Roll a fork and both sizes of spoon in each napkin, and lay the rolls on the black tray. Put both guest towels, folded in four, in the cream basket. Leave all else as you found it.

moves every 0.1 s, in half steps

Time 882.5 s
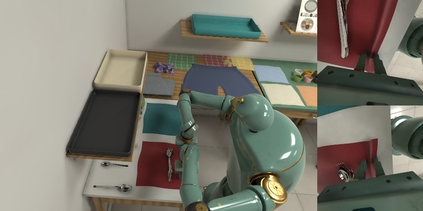C542 R552751433503600503600498493024e557706504 L549750393494600502600506499024e546683322

hold
hold
R496500500500500500488 L496504500498500500490
R492500500 L490504501498500500490
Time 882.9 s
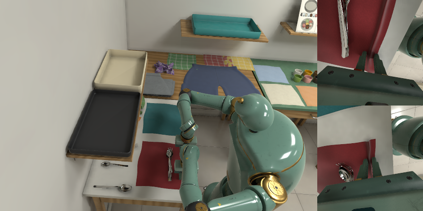C542 R551751433503600503600498493012e557706504 L548750393495600501600505499014e545683322

R492500500500500500497 L492504500500500500490
R496500500500500500494 L496504498500500500497
R500500500500500500503
hold
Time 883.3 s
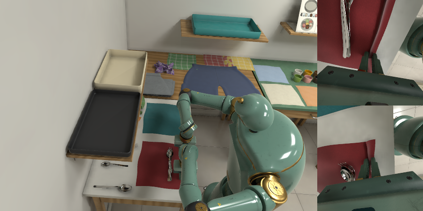C542 R550751433503600503600497493012e557706504 L547750393495600501600505499011e545683322

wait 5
R500502498
hold
hold
R500502500
hold
R500502500500500500494 L498504500500500500494
R496502500500500500494 L496504500500500500494
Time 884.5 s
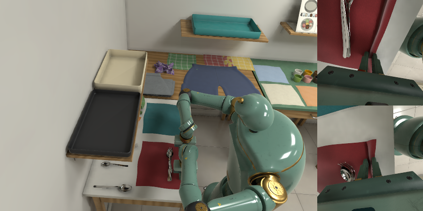C542 R550751433503600503600497493012e556706504 L547750393495600502600505499011e545683322

R494502502 L494504498
R494502502500500500495
hold
hold
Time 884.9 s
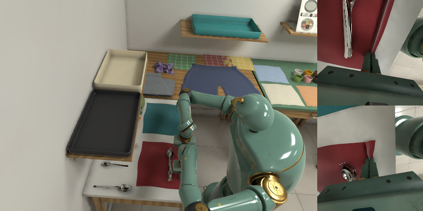C542 R549751433503600503600497493002e557706504 L547750393495600502600505499002e545684322

hold
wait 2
R498498500 L498498500
R496492498 L498490500
R494480498 L498478500
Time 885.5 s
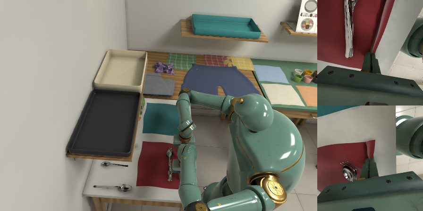C542 R549750433503600503600497493002e556705504 L546749393495600502600505499002e546683322

R494470498 L496468500
R492468498500500496500 L492468498500500498500
R488470501500500492500 L488472499500500492500
R482474503499500488500 L484474501499500488500
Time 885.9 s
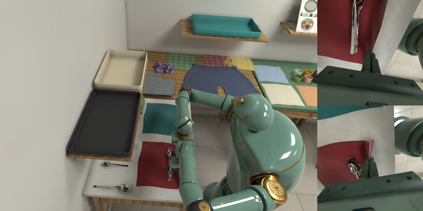C542 R546743433507600503600493493002e555701503 L544742393499600501600501499002e546679322

R480476503499500484500 L482474503499500484500
R480478501499502482500 L480478503499500482500
R478482501499500482500 L478482501499500482500
R478488501499500482500 L476488501499500482500
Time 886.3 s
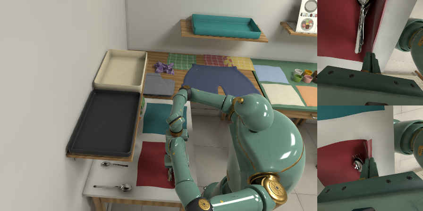C542 R541739433520598502598480493002e554698501 L539738393512599501599488499002e546678324

R476492501499500482500 L474492502499500480500
R474494500499500482500 L472496500499500480500
R474496500501500482500 L472498500499500482500
R476502501501500484500 L474502502499500484500
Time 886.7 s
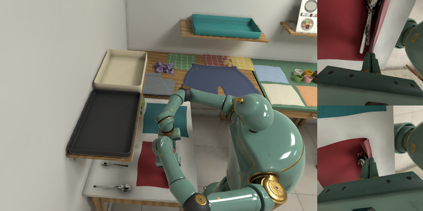C542 R536738433534594502594467493002e553696497 L533737394526597500597474499002e544680328

R478506503499500484500 L476506501499500484500
R478508503499500484500 L478512501499500486500
R480508503499500486500 L478516501499500486500
R486504501499500490500 L482512501499500488500
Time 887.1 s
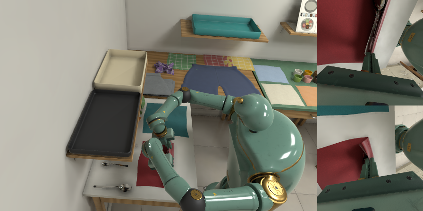C542 R531740434544590501590456493002e551695493 L527740394537593500593463499002e543683333

R490500501500500494500 L488506501500500494500
L496502500500500498500
R500500500500500498500
R502500500 L500498500
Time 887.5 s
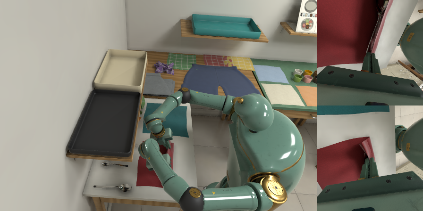C542 R530740434546589501588454493002e551695492 L526740394539592500592461499002e542684335

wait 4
R502498500
hold
hold
hold
R500500500 L500502498
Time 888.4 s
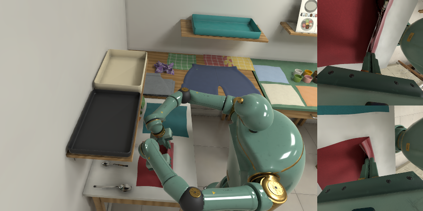C542 R530740434546589501588454493002e551695492 L526740394539592500592461499002e542684335

R496502502 L496504498
R492506500500500498500 L490508501500500502500
R488506501 L484512503
R486508501 L484514501498500504500
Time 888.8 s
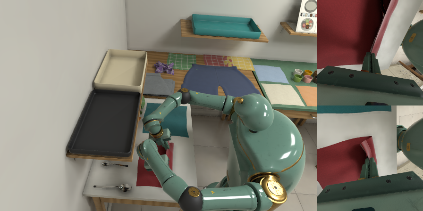C542 R528741434547588501588453493002e550695490 L523743394538593500592462499002e542685336

R486506503 L486514501
R490504503500500498500 L490510501500500504500
R494502500 L492506500
R498502500
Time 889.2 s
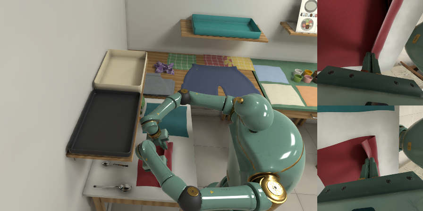C542 R526743434548588501587452493002e550695489 L521745394536593500593464499002e541687338

hold
hold
hold
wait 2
R502498500500500500515 L500500500500500500514
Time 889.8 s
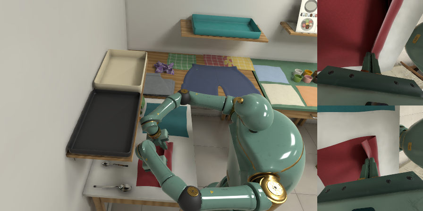C542 R526743434548588501588452493007e550695489 L521745394536593500593464499005e541687338

R502498500500500500514
hold
L502498500
hold
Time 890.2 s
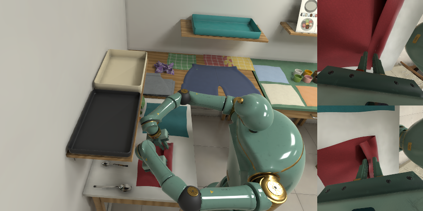C542 R526743434548588501587452493016e550695489 L521745394536593500593464499016e541687338

hold
hold
R496496500500500504500 L498494500500502504500
R490494501501500510500 L494490500500502508500
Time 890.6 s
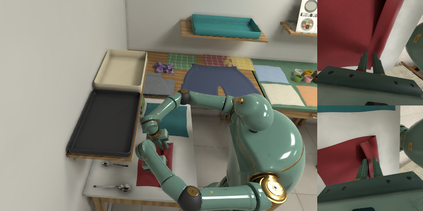C542 R525743434547588501588453493016e550695489 L521745394535594499594465498016e541687338

R484488501501500516500 L488484499501500514500
R480486501501500522500 L484480499501500518500
R480482501502500528500 L484476499501500522500
R482482501502500530500 L486476501501500524500
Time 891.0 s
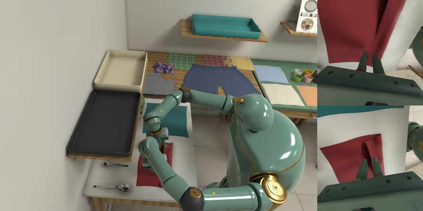C542 R521740435533594502594467493016e550693491 L518741394523597500597477498016e542684335

R486486501502500526500 L490478503501500522500
R492490498501500518500 L494486502501500514500
R496494500 L496492500500500508500
hold
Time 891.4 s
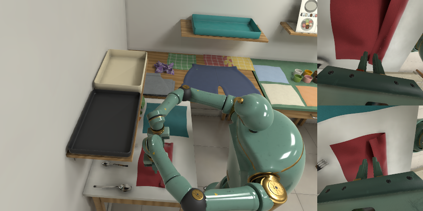C542 R519738435520598502598480493016e551691493 L516738394512599501599488498016e543681333

hold
hold
R490504501500500506512 L490504501500500504512
R476512501501500510500 L476510501500500508500
R456520503501500516500 L458516503501500516500
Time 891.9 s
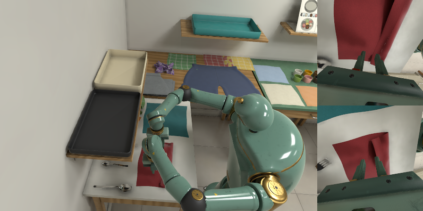C542 R517738435518598503598483493028e551692493 L514738394510600501599490498028e543682333

R440526506501500522500 L446522501501500522500
R438528504501500520500 L444526501501500520500
R440526502501500514500 L446524501501500514500
R446524501500500508500 L450522501
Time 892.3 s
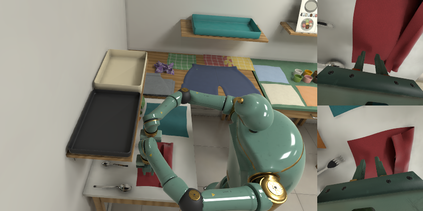C542 R504745436505600504600496493028e550695490 L502744395497600501600503498028e542687336

R456520501 L456520503500500504500
R470516500 L468518504
R484514499 L480514501
R496514500 L490512501
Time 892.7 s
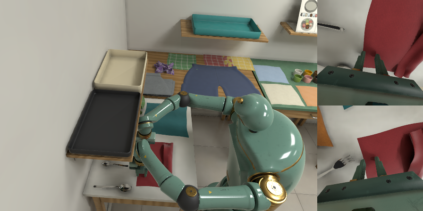C542 R497749436503600504600497493028e549696485 L495748395495600501600505498028e541691341

R500512500 L496512500
R500510500 L500510500
R500506500 L502506500
hold
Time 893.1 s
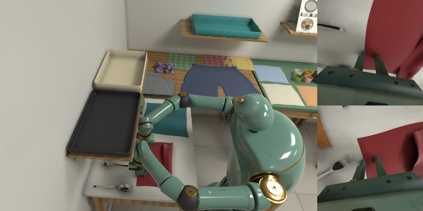C542 R496751436503600503600497493028e549698485 L494750395495600501600505498028e541692341

L500502500
hold
R502504500500500500500
hold
hold
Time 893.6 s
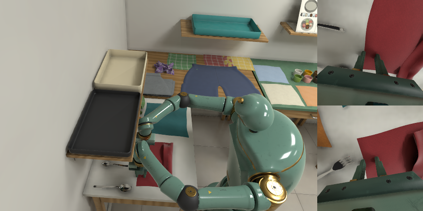C542 R496751436502600503600498493028e549698485 L494750395495600501600505498028e541692341

hold
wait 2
R506504500500500500488 L506502500500500500487
R512504499 L512502499
R510504501500500500497
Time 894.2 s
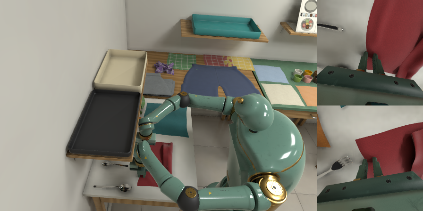C542 R498751435502600503600498493013e549698486 L495750395494600502600506498015e541692340

hold
hold
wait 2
R508504500500500498493 L508504500500500498492
R512504497500500498493 L512504499500500498492
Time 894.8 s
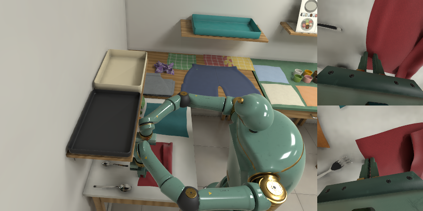C542 R498751436502600503600498493004e549698487 L496750395495600502600505498015e541692340

R510506497500500500495 L510504497500500500492
L506504498500500500495
hold
hold
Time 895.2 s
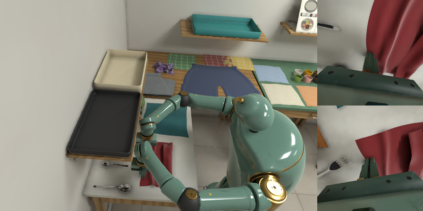C542 R499751435502600503600498493004e549698487 L497750395494600502600506498000e541692338

hold
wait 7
R504502500 L500502500
R504500500 L500498500e500492502
R502496502500500498500 L500494500
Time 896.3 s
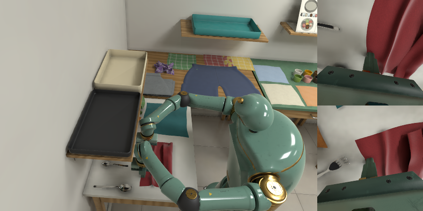C542 R499751435502600503600498493000e549698487 L497750395495600502600505498000e541691339

R502490502 L500490502
R502490502 L502488502
R502492502
hold
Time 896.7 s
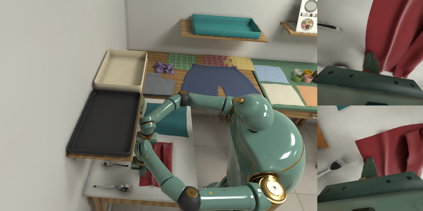C542 R500749436503600503600497493000e549697488 L497748395495600502600505498000e541690339

hold
L502498500
hold
R500498500500500500540 L502498500500500500540
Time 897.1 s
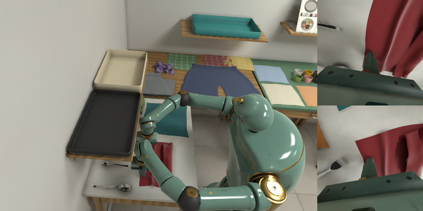C542 R499749436503600503600497493000e549697488 L497748395495600502600505498000e541690339

R500498500500500500540 L502500500500500500540
R502498500500500500528 L502500500500500500540
L500500500500500500516
hold
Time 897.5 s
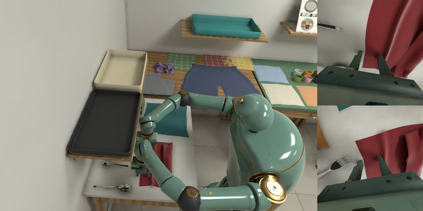C542 R499749436503600503600497493043e549697488 L497748395495600502600505498044e541690339

L502498500
hold
hold
hold
R502500500500500500503 L504500500500498500497
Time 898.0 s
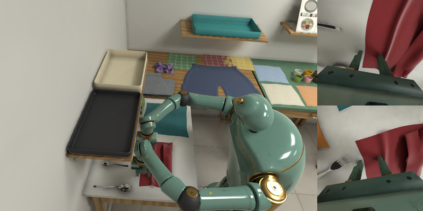C542 R499749436503600503600497493043e549697488 L497748395495600502600505498044e541690339

R506500498 L508502500500498500507
R510502497500500500494 L512502499
R512504499 L516504499
R508506502 L512508499
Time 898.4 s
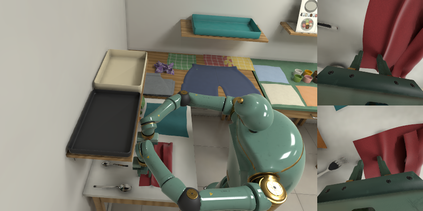C542 R501750436503600503600497493040e550697488 L499749395495600502600505499041e541690337

R506508500 L508510502
R504508500 L504508502
R502504500 L502504500
R502504500
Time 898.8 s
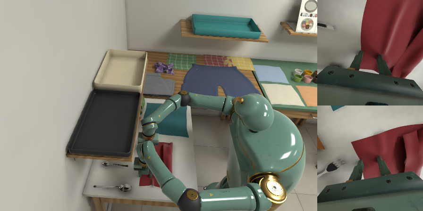C542 R502751436503600503600498493040e550698489 L500750395495600502600505499041e541690337

hold
hold
R504504500502500500490 L504504500500500500490
R506504500502500500490 L506504498500500500490
R504504500500500498495 L506504498500500498490
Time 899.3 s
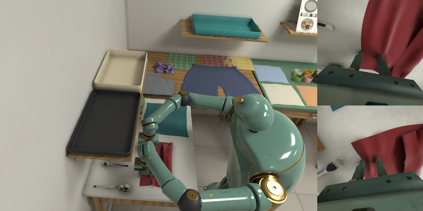C542 R502751436502600504600498493030e550698489 L500750395494600502600506499041e541690336

hold
hold
hold
L502504500500500500495
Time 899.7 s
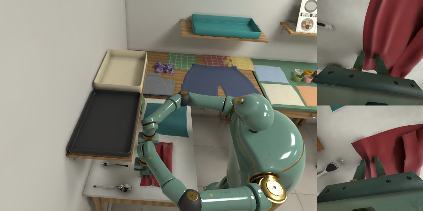C542 R502751436503600503600497493026e550698489 L500750395495600502600505499026e541690336

hold
R502504500500500500505
hold
hold
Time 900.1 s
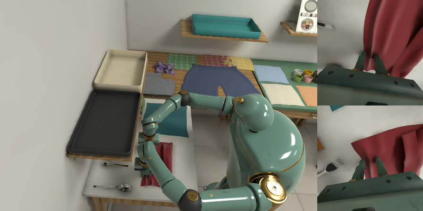C542 R502751436503600503600498493031e550698489 L501750395494600502600506499026e541690336

R502504500500500498495
R502504500500500500490 L502504500500502498490
R504504500500500500490 L504504500500502498490
R504504500500500500490 L506504500500500500494
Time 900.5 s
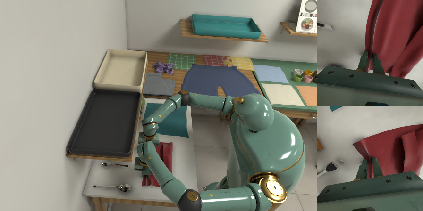C542 R503751436503600503600498493011e550698490 L501750395495600502600505498012e541690336

hold
R502504500
hold
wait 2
R502504500500500498505 L502504498498500498504
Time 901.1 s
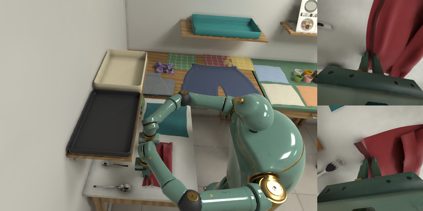C542 R503751435502600503600498493013e550698490 L501750395494600502600506499012e542690336

hold
R500504500502500500496 L500504500500500500497
hold
hold
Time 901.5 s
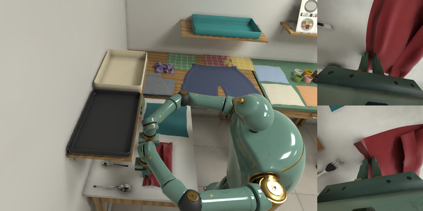C542 R503751435503600504600498493012e550698489 L501750395495600502600506499013e542690336

hold
R502504500500500498494 L502504500500500498493
R502504500500500498494 L502504500500500498493
R502504500500500500495 L502504500500500500495
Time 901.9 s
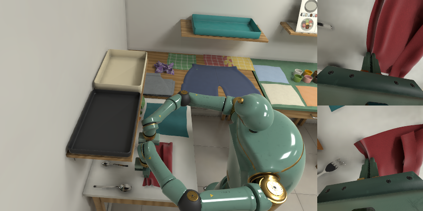C542 R503751435503600504600497493002e550698489 L501750395495600502600505499003e541690336

hold
hold
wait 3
R504494500500500500500 L502496500500502500500
R506484498500500502500 L504488500500502502500
